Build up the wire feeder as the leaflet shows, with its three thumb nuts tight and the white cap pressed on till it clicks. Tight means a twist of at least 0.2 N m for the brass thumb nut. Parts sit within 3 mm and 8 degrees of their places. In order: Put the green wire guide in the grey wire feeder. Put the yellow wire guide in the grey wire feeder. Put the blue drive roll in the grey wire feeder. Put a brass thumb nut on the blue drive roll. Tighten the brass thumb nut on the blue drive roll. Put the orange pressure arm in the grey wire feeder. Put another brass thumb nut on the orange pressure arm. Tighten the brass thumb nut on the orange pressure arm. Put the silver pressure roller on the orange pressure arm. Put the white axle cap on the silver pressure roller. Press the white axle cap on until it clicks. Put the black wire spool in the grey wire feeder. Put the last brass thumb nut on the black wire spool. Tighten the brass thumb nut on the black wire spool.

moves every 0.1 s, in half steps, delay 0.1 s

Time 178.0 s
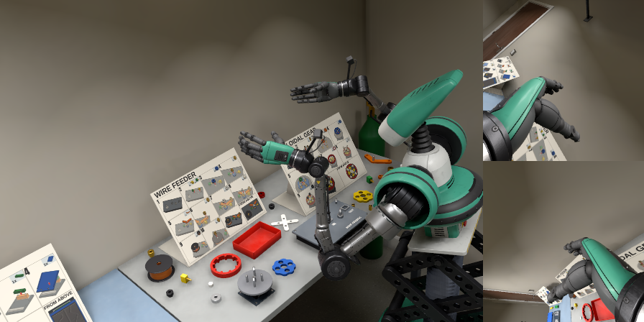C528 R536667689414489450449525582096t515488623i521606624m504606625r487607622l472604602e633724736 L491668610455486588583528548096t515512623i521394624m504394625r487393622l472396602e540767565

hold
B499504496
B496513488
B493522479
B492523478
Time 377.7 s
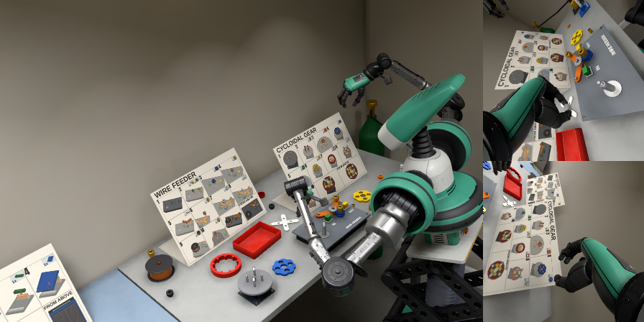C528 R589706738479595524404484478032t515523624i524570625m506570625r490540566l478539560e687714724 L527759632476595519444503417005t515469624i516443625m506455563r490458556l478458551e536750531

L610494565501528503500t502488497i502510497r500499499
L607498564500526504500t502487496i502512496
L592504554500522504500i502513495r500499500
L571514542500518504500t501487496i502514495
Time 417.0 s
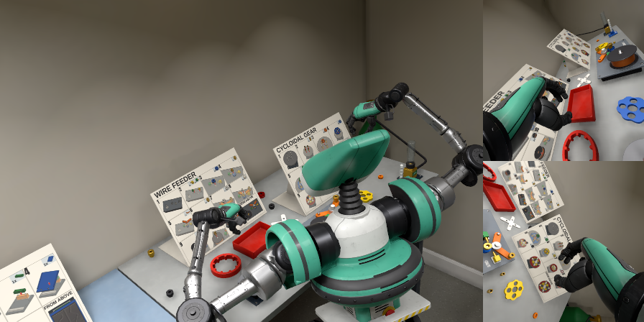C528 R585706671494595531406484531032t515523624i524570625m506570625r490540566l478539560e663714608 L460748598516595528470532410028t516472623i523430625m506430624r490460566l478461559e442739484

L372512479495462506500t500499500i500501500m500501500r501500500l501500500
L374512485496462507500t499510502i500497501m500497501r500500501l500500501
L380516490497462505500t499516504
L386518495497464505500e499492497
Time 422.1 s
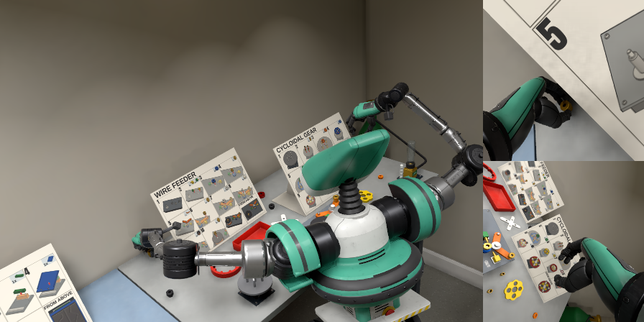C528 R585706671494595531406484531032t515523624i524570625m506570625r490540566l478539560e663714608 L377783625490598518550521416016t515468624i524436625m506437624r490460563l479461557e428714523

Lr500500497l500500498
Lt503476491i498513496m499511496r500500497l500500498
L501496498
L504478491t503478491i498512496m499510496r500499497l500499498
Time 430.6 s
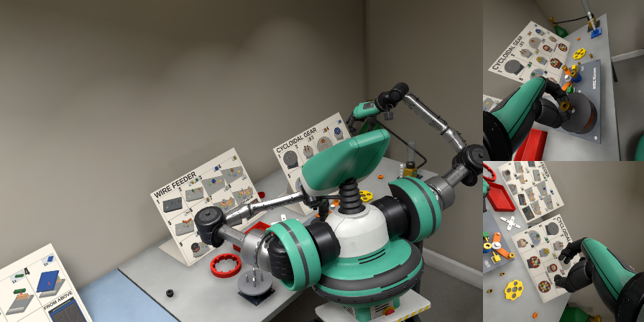C528 R585706671494595531406484531032t515523624i524570625m506570625r490540566l478539560e663713608 L540759617504599511474512404017t516468624i523436625m506437625r490457556l478458551e447724572

hold
hold
hold
L499506497496500500500
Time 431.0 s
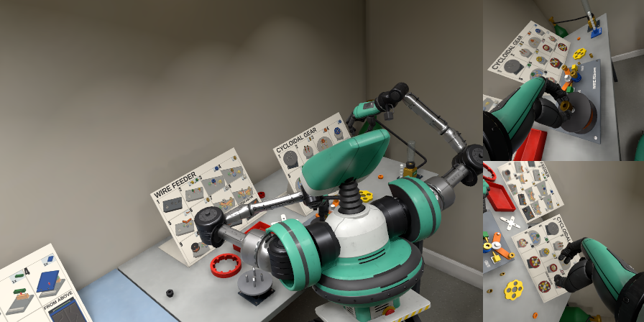C528 R585706671494595531406484531032t515523624i524570625m506570625r490540566l478539560e663713608 L540759617504599511474512404017t516468624i523436625m506437625r490457556l478458551e447724572

L499510497491506500500t502482494i499512496m500506498
L498508499493540501500t501484494i499511496m500505498
L498504499497578501500t501486495i499510496
L496500498500596500500t502487496i499510497
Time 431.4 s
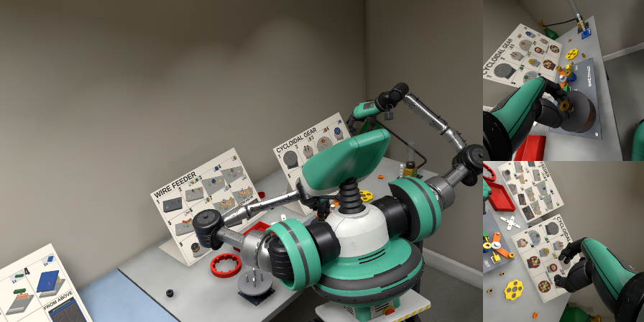C528 R585706671494595531406484531032t515523624i524570625m506570625r490540566l478539560e663713608 L540761617506600505449507414017t515468624i523436625m506436625r490457556l478458551e443726568

L496500498500600500500t502483495i498512497m500507498
L498500499501598498500t503477491i498516494m500511496
L498500499499598497500t503478491i498516494
L497500501499600497500t503480493i498514495m500509497
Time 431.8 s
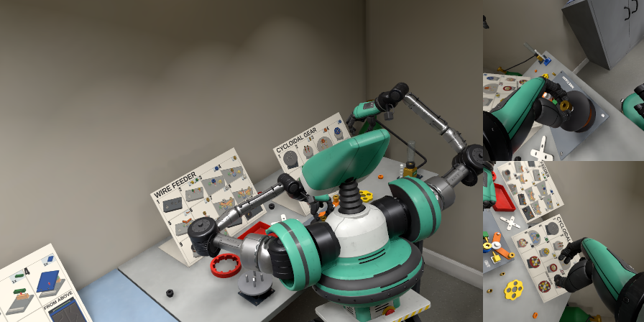C528 R585706671494595531406484531032t515523624i524570625m506570625r490540566l478539560e663713608 L539761618508600500406508468016t514467624i524437625m506436625r490457556l478458551e443730567

L500500500500602500500t503482493i497513496
L500500500500602500500t503482494i497512496m500508497
L500500500500602500500t503483494e575504566
L502500501500602500500t504484495i499511497m500507498
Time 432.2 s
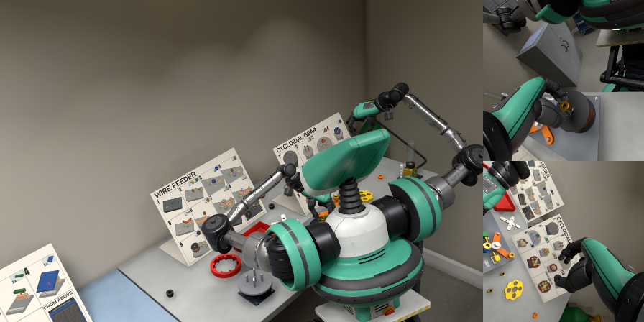C528 R585706671494595531406484531032t515523624i524570625m506570625r490540566l478539560e663713608 L539761618507600494409509539016t514468624i523437625m506436625r490457556l478458551e456734579

L502500501500602500500m500506498e586478560
L503502499500602500500i499510497e583444554
L501502498502596501500t502486496i498508498m500504499e576422544
L499500497501532503500t501494499i499503499m500502500e522446513
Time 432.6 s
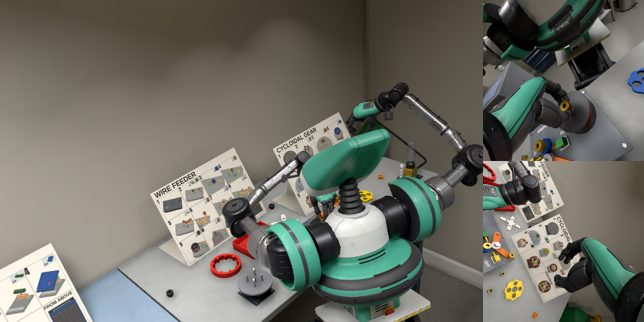C528 R585706671494595531406484531032t515523624i524570625m506570625r490540566l478539560e662714608 L540760618503600491458510590017t515469624i523437625m506437625r490457556l478458551e472725590

L497500496503450504500t499500500i500499500m500499500
L495502496505400503500t500500499m500498500e406496451
L495500496507388504500t501501499i500498500m500497500
L500498496506386505500t501501500i500497500m500498500e408476433
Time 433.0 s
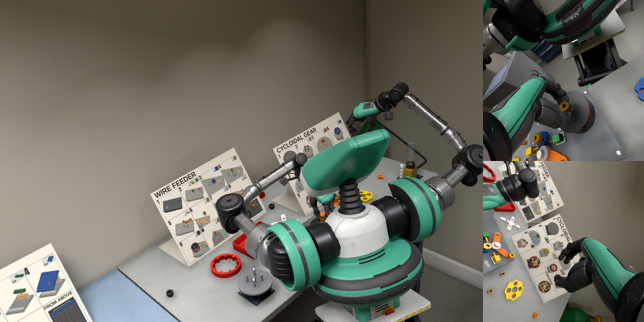C528 R585706671494595531406484531032t515523624i524570625m506570625r490540566l478539560e662714608 L539761618503600495418505557021t515471624i524436625m506434625r490457556l478458551e458722583

L504496497505386507500t500503500i500496500m500498499
L503496499504386506500i500498500
L501498498503390504500t500502500m500499500r500501501l500500501e455432442
L499498497503398499500t500502500i500499500r500502504l501502503e476414450
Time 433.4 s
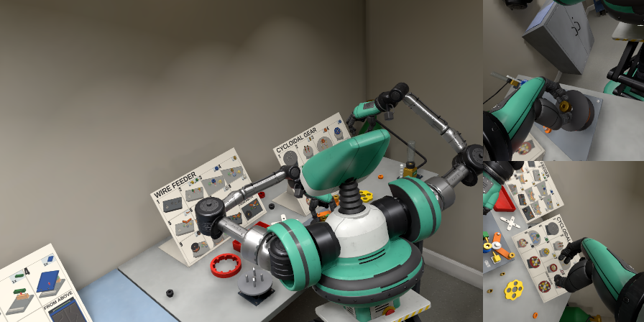C528 R585706671494595531406484531032t515523624i524570625m506570625r490540566l478539560e663714608 L540761618499600499402499480026t515474624i523433625m506432624r490457556l478458551e446712570

L501496498501406498500r500501503l501503504
L501496498501410498500r500501506l501502505
L502500496500414500500
L504500497502414501500r500501505l500500503e522480518
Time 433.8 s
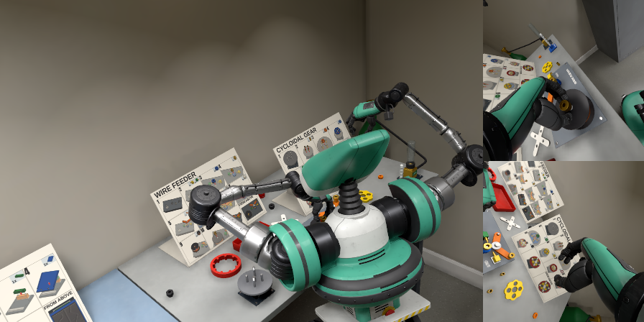C528 R585706671494595531406484531032t515523624i524570625m506570625r490540566l478539560e662714608 L539761617500600498435499424028t514475624i524432625m506432625r490459562l479461556e447697565

L502498501502408501500r500500502
L502498501502396501500r500500501
L502498501501390503500l500500501
L502498501501388503500e600462556
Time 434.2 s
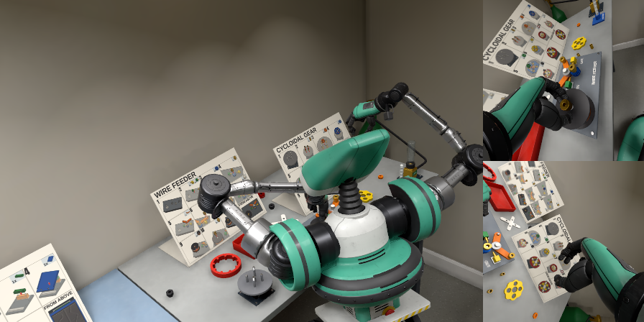C528 R585706671494595531406484531032t515523624i524570625m506570625r490540566l478539560e663713608 L540761617501600499501499400028t514475624i524432625m506432625r490459564l478461558e458693574

L503498499499388502500t501496500i500504500m501504500r500501502l500500502
L503500499499386502500
L501498498499410502500i500504500m500504500e582494533
L501498498499454502500t500497500i500499500m500503500
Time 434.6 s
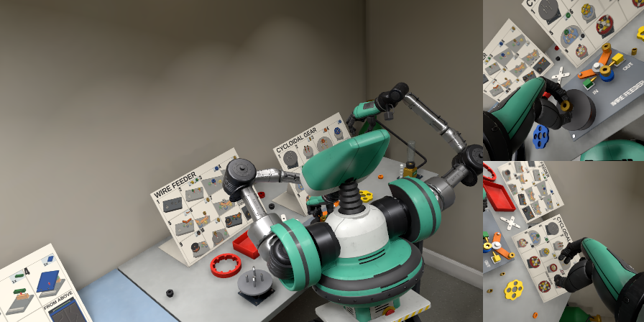C528 R585706671494595531406484531032t515523624i524570625m506570625r490540566l478539560e662714608 L540760617501600500570499428022t515471624i524434625m507435625r490460566l478461560e477689584

L501498498499488502500t500497499i500502499m500502499l501500499
Lt502483495i499509498m499508497r500499498l501500498
Lt502479493i498512497m499510496r500500497l501500497
Lt502477491i498513496m499511495r500500497
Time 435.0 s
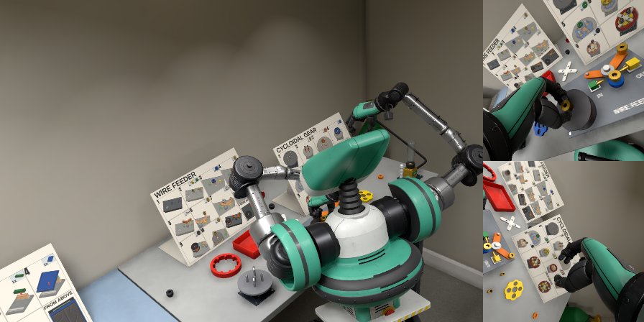C528 R585706671494595531406484531032t515523624i524570625m506570625r490540566l478539560e662714608 L540760617501600499573499432016t515468623i524435625m506438624r490460564l479461558e479689584

L500500500500508500500t503477491m500509496r500500497l501500497
L500498500500548500500t503477492i498514496m500510496r500500497
L499498502501594498500t503479493m500509497r500500497l500500498
L499498502501618498500r500500497l500500498e393514450
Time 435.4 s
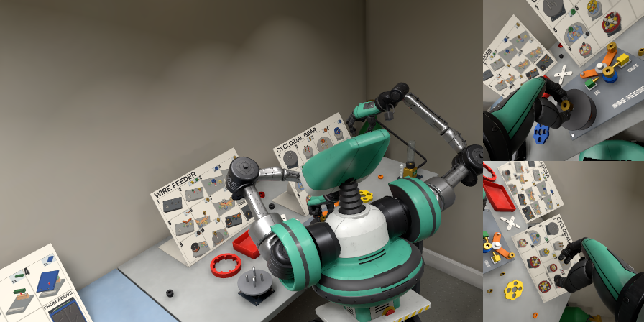C528 R585706671494595531406484531032t515523624i524570625m506570625r490540566l478539560e662714608 L540760617500600499547499412016t514468624i524436625m506439624r490460561l479461555e470690581

L500498500501622498500i498513496l500500498
L503498499501620498500t503481493i499511496m500507497r500499497l500499498
L501500498501616498500t502485495i499509497m500505498l500499498e419536442
L501498498501606498500t502489497i499508498m500504499
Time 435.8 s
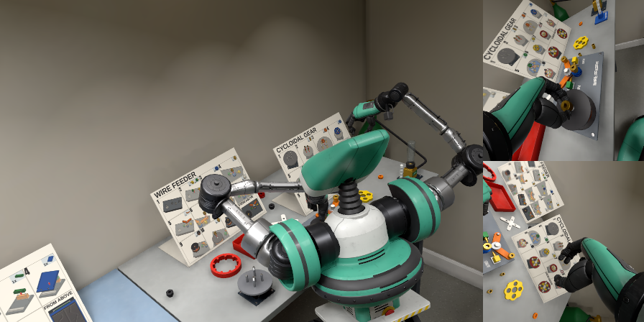C528 R585706671494595531406484531032t515523624i524570625m506570625r490540566l478539560e662714608 L539760618500600499463499407016t514468624i524436625m506439625r491459558l479460552e450696569

L504498497501596498500t502490497r499499499l500499499
L504498497501590498500l500499499e475544492
L501500498501588498500i499508498r499499499e487538503
L501500498501586498500t503490497i499507498m501504498r500498499
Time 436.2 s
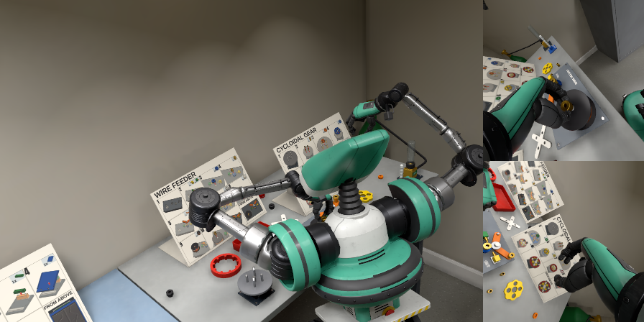C528 R585706671494595531406484531032t515523624i524570625m506570625r490540566l478539560e662714608 L539760618500600500414500449017t514469624i524436626m505438625r490459557l478459551e445704566

L502500496500592500500
L502500496500602500500
L502500496500614500500t502488497i499508498m500505498e552550561
L500500496500620500500t503486496i498509497m500506498
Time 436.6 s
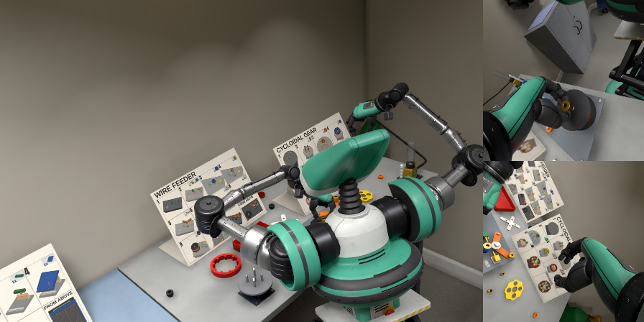C528 R585706671494595531406484531032t515523624i524570625m506570625r490540566l478539560e663714608 L540760618501600500402501519017t514469624i524436626m506438625r490457556l478459551e450716576

L500500496499622502500i498510497e586520569
L500500496499624502500
L500498496499624502500t502491497i499506498m500504498e600500556
L497500496502624501500t500497500i500501500m500501500e597476543
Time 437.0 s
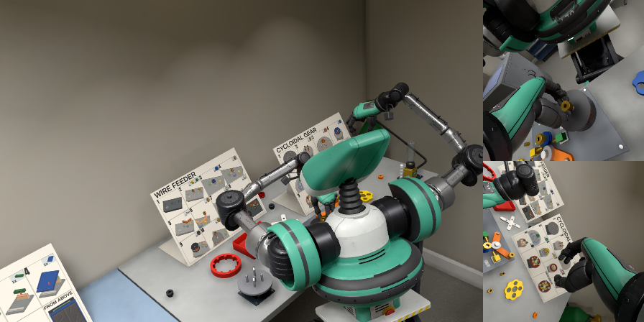C528 R586706671494595531406484531032t515523624i524570625m506570625r490540566l478539560e662714608 L540760618502600499452502588017t514470624i523436625m506439625r490457556l478459551e469719589

L497500496501594503500t500500499i500499500m500498500
L496498498500506504500t500501500i500498500m500497500
L496500498501422503500t500501500i500497500m500497500e442504478
L494500499499384502500t500501500i500496500m500497500
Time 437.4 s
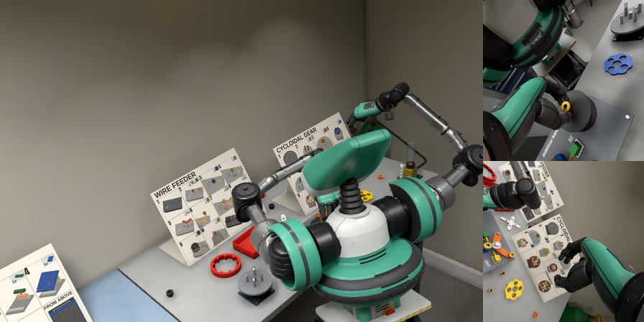C528 R586706671494595531406484531032t515523624i524570625m506570625r490540566l478539560e663714608 L540761618501600500464501593022t514473624i523434625m506436625r490457556l478459551e472717590

L494498499499376502500t501501500m500497500e403496448
L498496499500376500500e403482434
L501496498500376500500
L501498498501378498500e424460427
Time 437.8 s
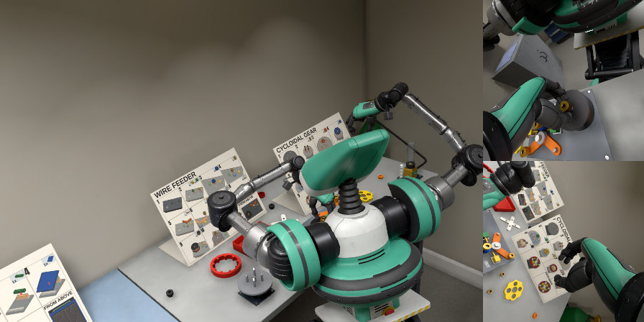C528 R585706671494595531406484531032t515523624i524570625m506570625r490540566l478539560e663713608 L540761618499600499405500532026t514473624i523432625m506433625r490457556l478459551e453714578

L500498500501384498500m500499500r500502502l500501502
L500498500501396498500t500501500r500501504l500502505
L501498498501408498500m500499500r500503505l500501504e488424456
L502498496501414498500r500501506
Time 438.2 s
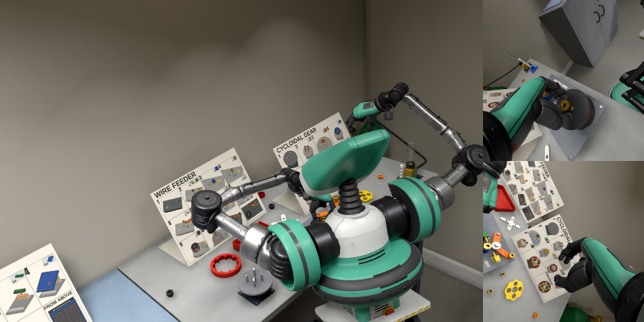C528 R585706671494595531406484531032t515523624i524570625m506570625r490540566l478539560e663713608 L539761618500600499409499458027t514474624i523431625m506432625r490459560l478460555e446702567

L502496496501416498500t501501500l501500502
L502500496500418500500r500499503
L501500498499416502500r500500502l500500502e530478517
L502500501501402503500r500500502l500500502e532508543
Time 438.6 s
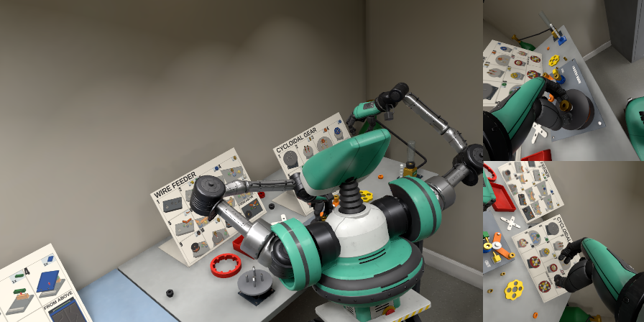C528 R585706671494595531406484531032t515523624i524570625m506570625r490540566l478539560e663713608 L539761617500600498449499414028t515475624i523431625m506432625r490459565l479460557e450690565

L502498501502388501500
L504494502502382501500
L504498500501378503500t500498500i500503500m500503500l501501501e610464558
L503500499499378502500t500496500i500505500m500504500
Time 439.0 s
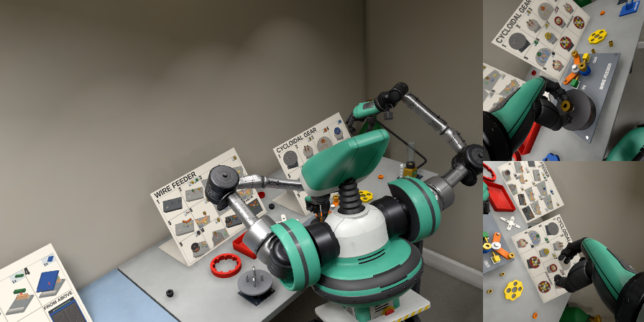C528 R585706671494595531406484531032t515523624i524570625m506570625r490540566l478539560e662714608 L540760618501600499529499404027t515475624i523432625m506432625r490460566l479460559e466688577

L502500501498388504500m500504500e604486542
L501498498498430504500t500496500i500504500m500503500
Lt500493499i500504499m500503499
Lt502478493i499511497m500510496r500500497l500499498
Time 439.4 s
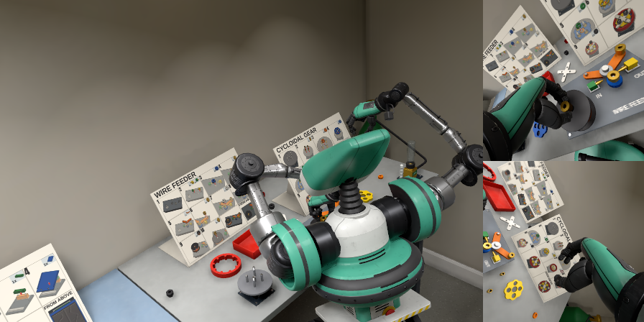C528 R586706671494595531406484531032t515523624i524570625m506570625r490540566l478539560e662714608 L540760618501600500573499432020t515471624i524436626m506436625r490460566l479461559e480686583

L499500497500500500500t504466485i497518493m499516492l500500497
Lt503469486i497517493m499514493r500500497
Lt502472489i497517494m500513495r500500497l501500498
L498498499500512500500t502476491i498515495m500511496r500500497l501499498
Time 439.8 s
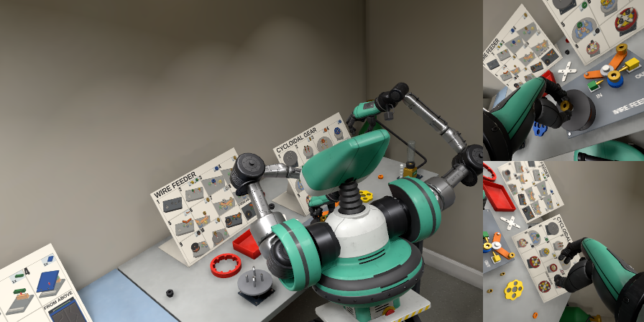C528 R585706671494595531406484531032t515523624i524570625m506570625r490540566l478539560e663714608 L540760618500600500573500432016t516468624i523437625m505438624r490460562l479461556e480686583

L498498499500554500500t502478492i498513496m500510496r500500497l501499498
L498498499500596500500t501482494i499511497m500508497r500500497l500500498
L498498499501618498500t500487496i499508498m500506498l500500498e392518452
L498498499501622498500t500490497i499507498m500504499r500499497l500500498
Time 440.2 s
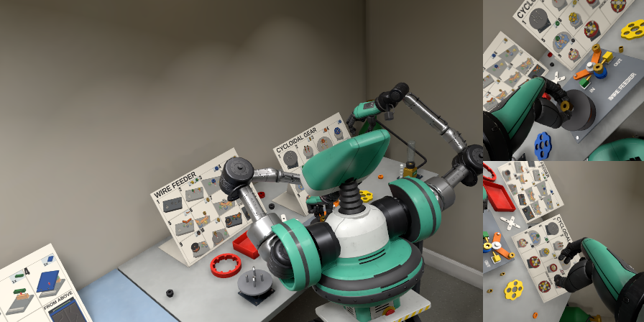C528 R585706671494595531406484531032t515523624i524570625m506570625r490540566l478539560e663714608 L540760618500600499525499403016t515469624i524437626m506438625r490460559l479460553e465688577

L501498498501618498500t500493498i499505498m500503499l500499498e400542444
L499500497501614498500t499496499i499504499m501502499e420536445
L499500497501604498500t500495499i499506499r499498499l500499500
L501498498501594498500t500492498i499508498m500505498
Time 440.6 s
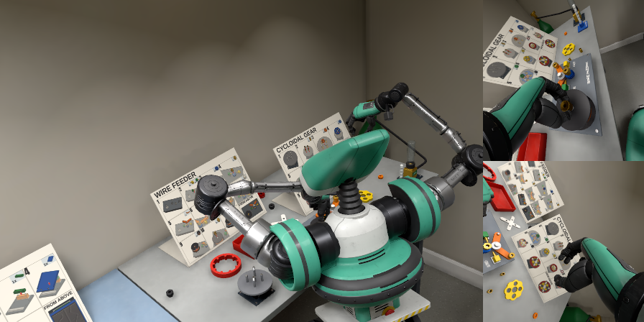C528 R585706671494595531406484531032t515523624i524570625m506570625r490540566l478539560e663714608 L540760618499600499447499415018t515469624i524436626m506437625r490458557l479459552e449695567

L501500498499588497500t501489497i498510497m500507498l500499500
L498500499499586497500i498508497e485544504
L498498499499586497500t501491497m500506498
L501500498499588497500t501492498i499507498m500505498l500500499
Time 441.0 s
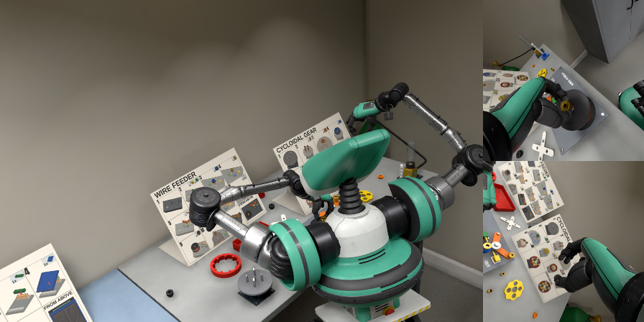C528 R585706671494595531406484531032t515523624i524570625m506570625r490540566l478539560e663714608 L540760618499600500407499463017t515469624i524436626m506437625r490457557l478458552e445705567

L501500498499600497500i499508498e524562545
L498500499498612499500t501488497i499509498m500506498
L501500498500618500500m500507497r500500499
L501500498500622500500e581528567
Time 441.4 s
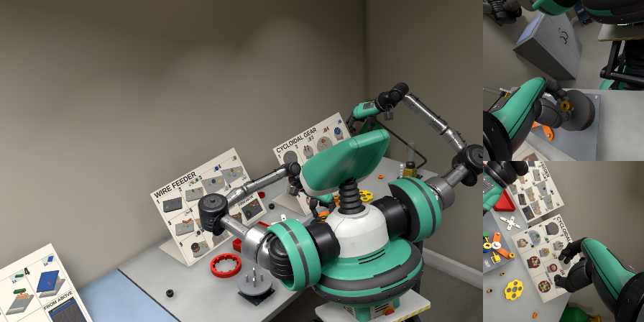C528 R585706671494595531406484531032t515523624i524570625m506570625r490540566l478539560e663714608 L540761618500600500407500538017t515469624i524437626m506437625r490457556l478458551e454717579

L499500497500622500500t502490497i499507498m500505498
L498500499500622500500t501493498i499504499m500503499e596502554
L501500498500622500500t500498500i500501500m500501500e598490546
L501498498502600501500t500501500i500499500m500499500e580480533
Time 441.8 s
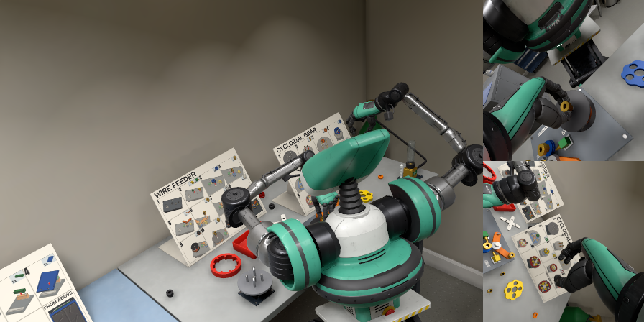C528 R585706671494595531406484531032t515523624i524570625m506570625r490540566l478539560e663714608 L540761618501600499471501596018t514470624i524437626m506437625r490457556l478458551e473718591

L498500499501516503500t500501500i500499500m500498500
L496500498501430503500t499501500i500498500m500497500e446496478
L495500497499386502500t500501500i500497500m500497500
L496498498500376500500t500504500i500496500m500497500e401492447
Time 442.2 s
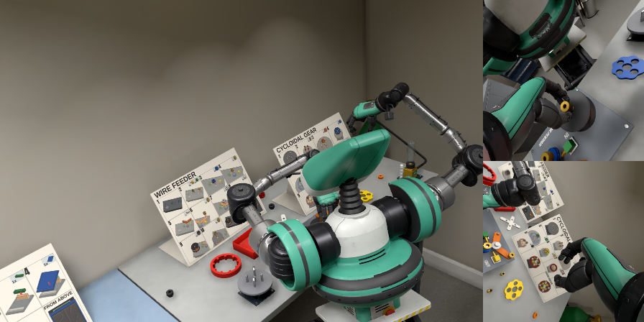C528 R585706671494595531406484531032t515523624i524570625m506570625r490540566l478539560e662714608 L540761618500600500447500585023t514473625i524435626m506434625r490457556l478458551e468716588

L498498499500374500500t500503500
L500498500501376498500t500501500i500497500m500498500r500501502l501502502e410472429
L500498500501378498500i500499500r500502506l501502505
L499498497501384498500r500501505l500501504e443440430
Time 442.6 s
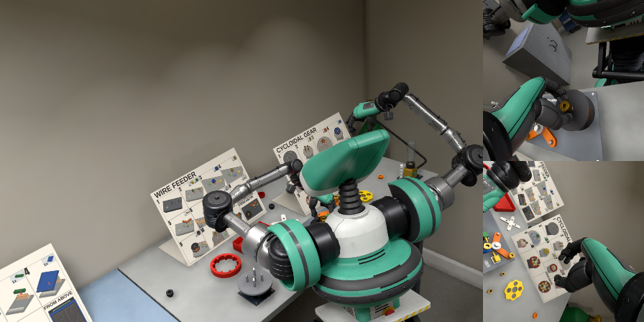C528 R585706671494595531406484531032t515523624i524570625m506570625r490540566l478539560e663714608 L540761618499600499401499513028t514475625i524431626m506432625r490459558l479460553e450711575

L500498496502396496500t501500500l500499504
L502496496502408496500r500502503l500501504
L502498496501414498500r500502503l501501504e510418467
L501498498500418500500r500501503
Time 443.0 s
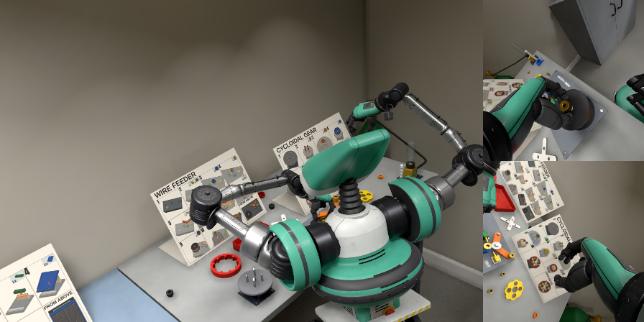C528 R585706671494595531406484531032t515523624i524570625m506570625r490540566l478539560e663714608 L539761618500600499416499446028t515475625i524431626m506432625r490461563l478461558e447696565

L501500498500420500500
L501500498500420500500r500499501e530466508
L501498498500408500500r500499501e529500532
L503498499500396500500
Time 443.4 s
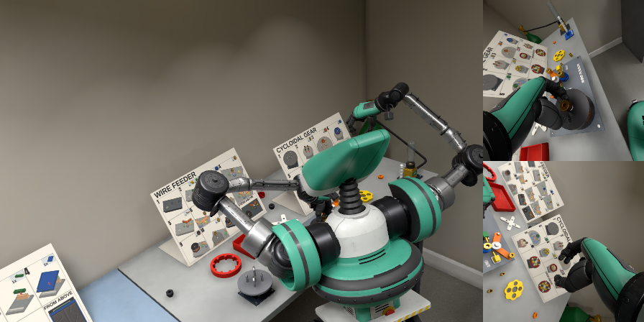C528 R585706671494595531406484531032t515523624i524570625m506570625r490540566l478539560e663714608 L539761618500600499462499408028t515475625i524431626m506432625r490460565l479461559e453688566

L502498501502386501500r500500501
L504498502501380503500t500498500i500504499m500501500
L503498499499378502500t500494500i500506499m500505500e612476553
L503500499499380502500
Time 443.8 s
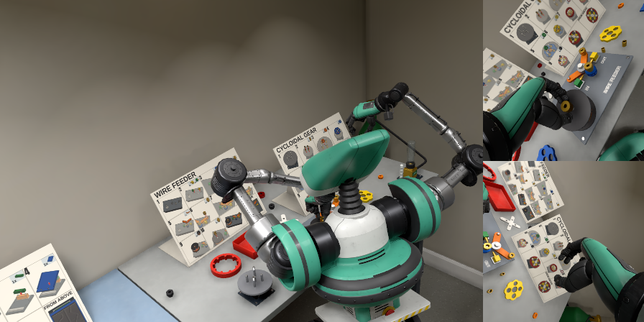C528 R585706671494595531406484531032t515523624i524570625m506570625r490540566l478539560e662714608 L540760618502600500543499410024t515473625i524435625m506433625r490460566l479461559e472683577

L501500498498416504500t500498500i500501500m500502500
L502500496498464504500t501489496i499504499m500503498r500500499l500500499
L499500497t503476491i498510496m499509495r500500497l500500498
Lt503472488i497514495m499512494l501500497
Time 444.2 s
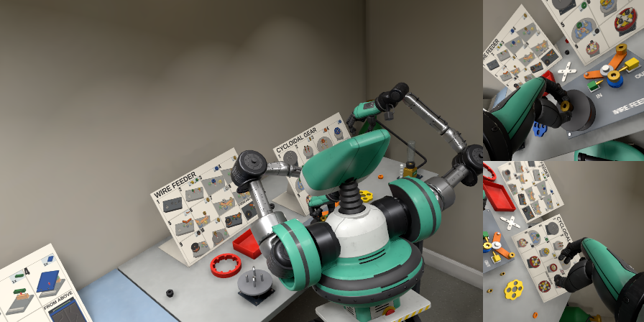C528 R585706671494595531406484531032t515523624i524570625m506570625r490540566l478539560e663714608 L540761618500600500573500432017t515469624i524437625m506436624r490460565l479461558e481683582

L498498499500502500500t503472488i497515495m499512495r500500497
L498498499500538500500t504471487i497516494m500512495r500500497l501499497
L498498499498586499500e426498468
L496498498499616497500t503473489i498515495r500500497l500500498
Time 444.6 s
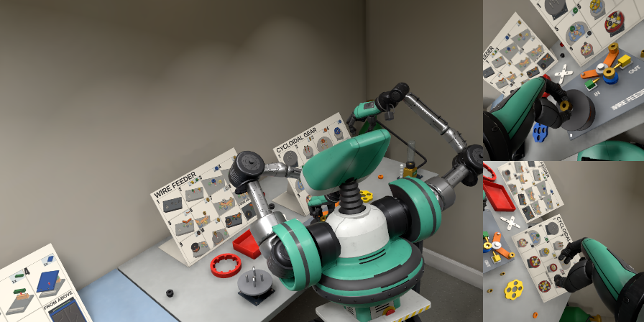C528 R586706671494595531406484531032t515523624i524570625m506570625r490540566l478539560e663714608 L540761618500600499551499414016t515468623i523437625m506437624r490460561l479460555e475683579

L498498499501622498500t502476490i498514495m500510496r500499497l500500498e385526448
L498498499503618499500t501478492i499513496m500509497l500500498
L498498499503612499500t501480493i499511496m500507497r500499498l500499498e413534446
L498498499501604498500t501482494r500499498
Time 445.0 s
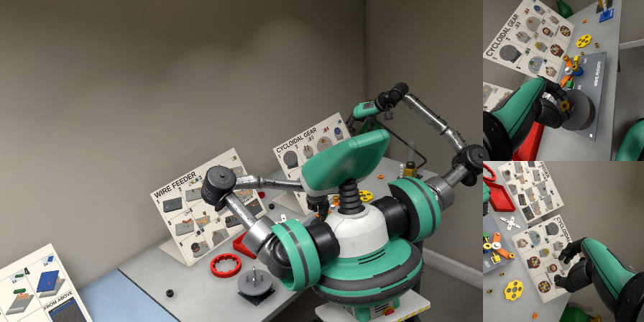C528 R585706671494595531406484531032t515523624i524570625m506570625r490540566l478539560e663714608 L540761618500600500469500405016t515468624i524437625m506437624r490459558l479460553e454689568

L500498500501594498500t501484495i498509497m499506498l500499499
L500498500499586497500t500485495r499499499l500499499
L500498500499586497500r499499499e472572506
L500498500501588498500t501483494i498510497m500507497
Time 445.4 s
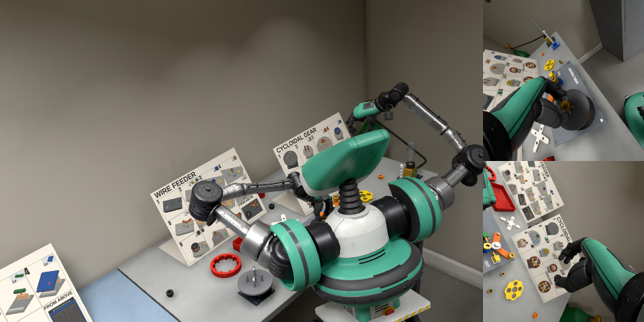C528 R585706671494595531406484531032t515523624i524570625m506570625r490540566l478539560e663714608 L540761618500600499418499443017t514468624i524436625m505437624r490458556l478459551e446700566

L500498500501590498500t502481493i498511497m500508497r500499499
L500498500500600500500t502479492i498514496m500510496
L500498500500610500500t502478492
L500498500501618498500e563548567
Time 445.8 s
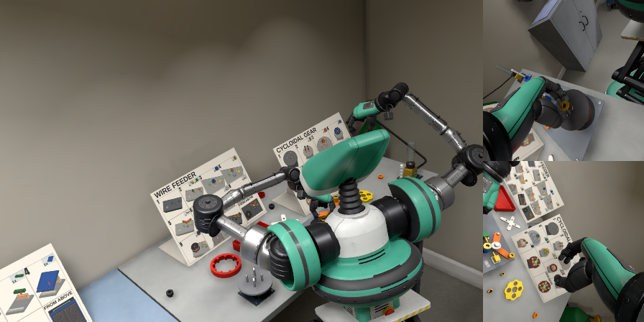C528 R585706671494595531406484531032t515523624i524570625m506570625r490540566l478539560e663714608 L539761618500600499401500511016t514468624i524437625m505437624r490457556l478458551e449715574

L501498498501622498500t502480493i498513496
L501498498501622498500t502482494i498511496m501508497e591512565
L501500498502622501500t501485496i498509497m501507498
L501498498502624501500t501493498i499504499m500503499e601488549
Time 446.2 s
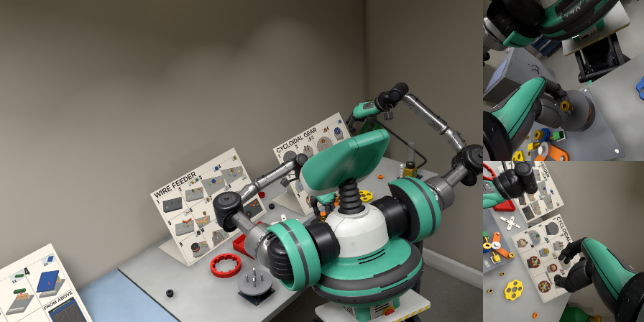C528 R585706671494595531406484531032t515523624i524570625m506570625r490540566l478539560e663713608 L540761618502600499445501583016t514469624i524437625m506437625r490457556l478458551e466719588

L501498498502618501500t500499500i500499500m499500500e592478539
L501500498501544503500t500500499i500498500m499498500
L499500497500450504500t500500499i500498500m500497500
L496500498501392503500t499500499i500498500m500497500e417500464
